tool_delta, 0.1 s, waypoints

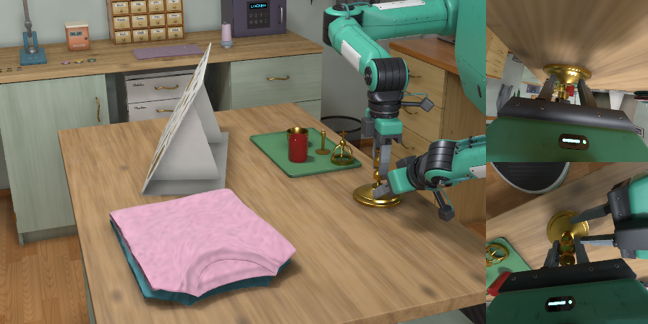R 294 569 1346, 0 100 0, 14 0 -99, 28. L 307 613 1312, -34 61 72, -91 0 -42, 45. Camera 646, -1 38 92, 100 2 0

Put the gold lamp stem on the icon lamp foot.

R498501501501500500472 L506500504500502500499
